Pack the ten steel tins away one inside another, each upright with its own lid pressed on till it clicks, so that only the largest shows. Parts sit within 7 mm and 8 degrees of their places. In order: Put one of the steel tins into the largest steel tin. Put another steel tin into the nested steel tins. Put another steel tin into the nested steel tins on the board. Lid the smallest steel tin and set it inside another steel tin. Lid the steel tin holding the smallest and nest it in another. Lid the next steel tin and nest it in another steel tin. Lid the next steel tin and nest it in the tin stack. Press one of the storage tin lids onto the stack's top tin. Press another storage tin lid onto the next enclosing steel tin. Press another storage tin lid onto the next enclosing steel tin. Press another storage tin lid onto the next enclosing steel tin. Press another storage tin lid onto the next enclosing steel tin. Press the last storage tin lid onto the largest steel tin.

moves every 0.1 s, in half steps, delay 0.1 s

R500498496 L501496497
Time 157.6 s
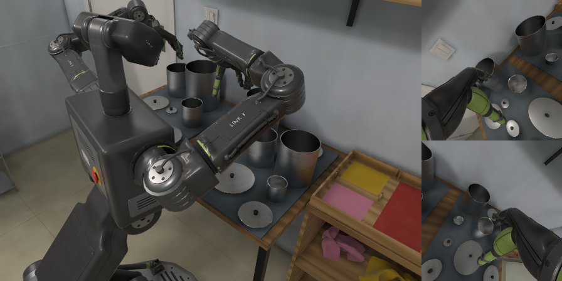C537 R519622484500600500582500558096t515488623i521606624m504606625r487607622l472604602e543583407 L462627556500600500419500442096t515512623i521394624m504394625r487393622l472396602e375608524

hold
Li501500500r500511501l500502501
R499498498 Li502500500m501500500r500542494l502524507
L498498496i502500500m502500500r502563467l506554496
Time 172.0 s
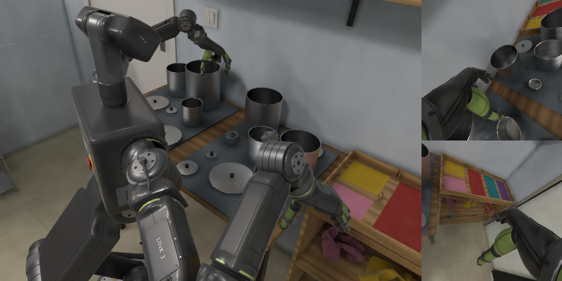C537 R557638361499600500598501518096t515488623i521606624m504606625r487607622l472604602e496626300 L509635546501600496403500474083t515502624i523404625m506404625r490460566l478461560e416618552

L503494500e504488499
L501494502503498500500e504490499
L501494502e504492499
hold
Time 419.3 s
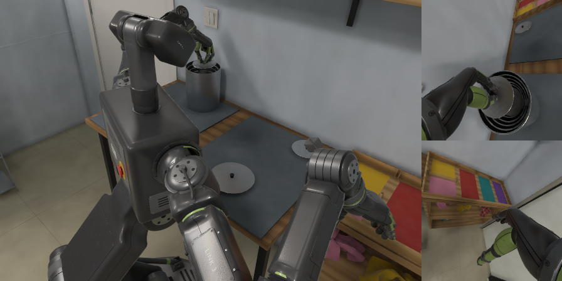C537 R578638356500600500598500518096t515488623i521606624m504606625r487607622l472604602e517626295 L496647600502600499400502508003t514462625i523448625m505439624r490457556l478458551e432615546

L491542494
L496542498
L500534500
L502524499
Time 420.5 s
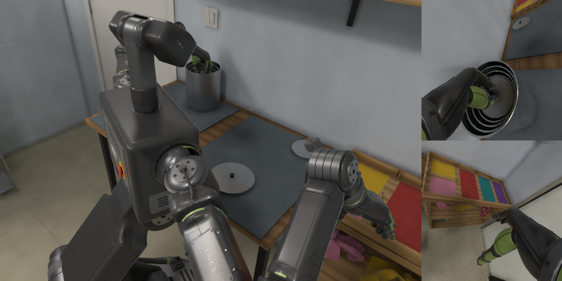C537 R578638356500600500598500518096t515488623i521606624m504606625r487607622l472604602e517626295 L495662599505600499400505508003t514462625i523448625m505439624r490457556l478458551e425620545

L496500501501500502500
L498502501502500506500
L502504499501500509500
L503506498502500510500
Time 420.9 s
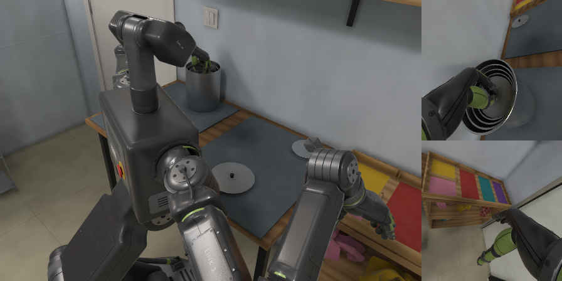C537 R578638356500600500598500518096t515488623i521606624m504606625r487607622l472604602e517626295 L494662599502600499400502508003t514462625i523448625m505439625r490457556l478458551e425620545

L502508499504500509500
L502508499503500508500
L502510499
L500510500501500502500
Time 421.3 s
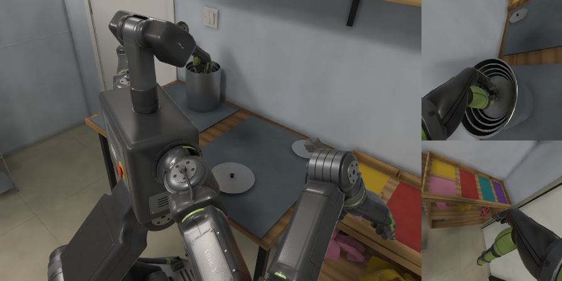C537 R578638356500600500598500518096t515488623i521606624m504606625r487607622l472604602e517626295 L494663599496600501400496508003t514462624i523448625m505438625r490457556l478458551e427620545

hold
Lt501484494m500514493
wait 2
L500500500
L500490500
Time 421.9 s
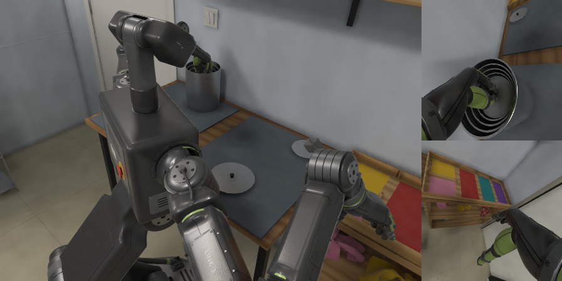C537 R578638356500600500598500518096t515488623i521606624m504606625r487607622l472604602e517626295 L494663599496600502400496508003t514462624i523448625m505439625r490457556l478458551e427620545

L500474500
L502458499500500500500
L504444495
L504438495
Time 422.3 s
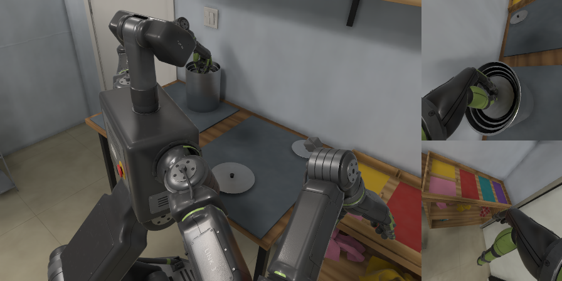C537 R578637356500600500598500518096t515488623i521606624m504606625r487607622l472604602e517626295 L494657599496600501400496508003t514462624i523448625m505439625r490457556l478458551e427619545

L502438499t500484495i499504498m501513494
L502444503e517474500
L501464502e514482502
Le507496503
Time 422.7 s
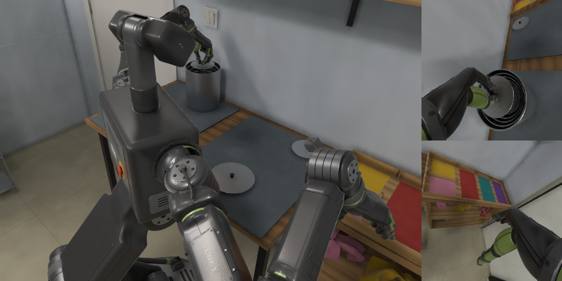C537 R578637356500600500598500518096t515488623i521606624m504606625r487607622l472604602e517626295 L495645599496600501400496508004t513463625i523449624m507439625r490457556l478458551e430615546

Lt501483494i499502499m499512495
L500498500
hold
hold
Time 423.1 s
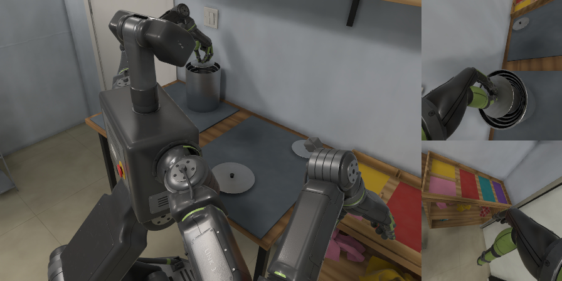C537 R578638356500600500598500518096t515488623i521606624m504606625r487607622l472604602e517626295 L495645599496600501400496508004t513463625i523449624m507439625r490457556l478458551e431615546

hold
L502510499
L500522500501500502500
L499536498
L500544497
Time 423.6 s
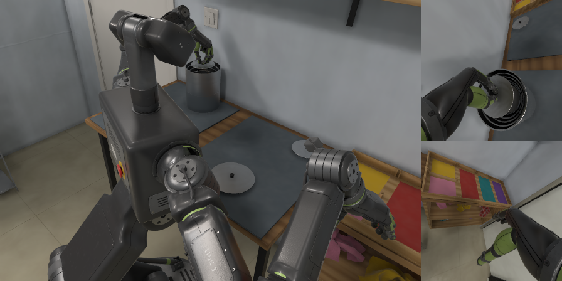C537 R578638356500600500598500518096t515488623i521606624m504606625r487607622l472604602e517626295 L495647599495600502400495508004t513463625i523449624m507439625r490457556l478458551e431615546

L500544497
L499536498t502483494m499513494
L499526498
L499518498
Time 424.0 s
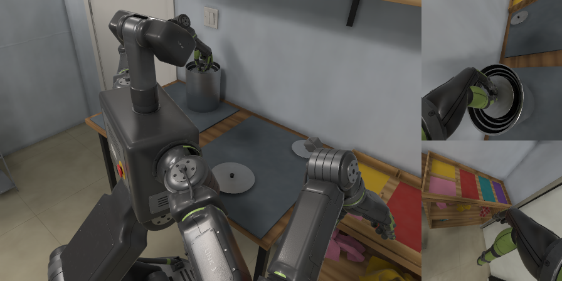C537 R578638356500600500598500518096t515488623i521606624m504606625r487607622l472604602e517626295 L495656599495600502400495508004t513462625i523449624m506439625r490457556l478458551e429618546

L499514498
L499512498
L502510499
L502506499
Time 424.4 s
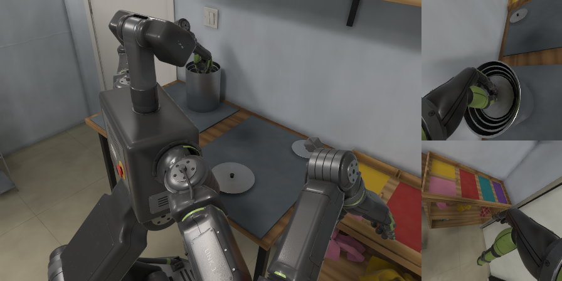C537 R578638356500600500598500518096t515488623i521606624m504606625r487607622l472604602e517626295 L495660599495600502400495508004t513462625i523449624m506439625r490457556l478458551e428619545

L502504499
L500502500
L499504498
L500506497
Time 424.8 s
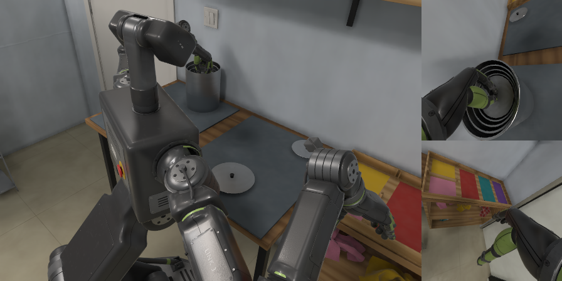C537 R578638356500600500598500518096t515488623i521606624m504606625r487607622l472604602e517626295 L495662599495600502400495508004t513462625i523449624m506439625r490457556l478458551e428620545

L499508498
L500508500
L500508500
hold
